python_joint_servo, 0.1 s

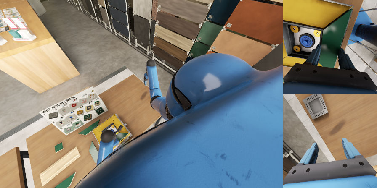R joints 35 25 84 0 -109 -19, 487 -501 220, -1 0 -100, 28 96 0, 74. L joints -41 -14 113 -2 -97 130, 293 42 119, 5 0 -100, -100 0 -5, 54. Torso joints 845. Base. Camera 83 -46 941, 41 -36 -84, -66 -75 0
right.servo_j([0.612, 0.430, 1.460, 0.000, -1.896, -0.333])
right.gripper.move(0.074)
left.servo_j([-0.710, -0.248, 1.968, -0.032, -1.684, 2.275])
left.gripper.move(0.054)
torso.move(0.845)
base.move(0.000, 0.000, 0.000)

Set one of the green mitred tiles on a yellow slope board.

right.servo_j([0.612, 0.431, 1.459, 0.000, -1.895, -0.333])
left.servo_j([-0.715, -0.252, 1.966, -0.038, -1.672, 2.279])
left.gripper.move(0.044)
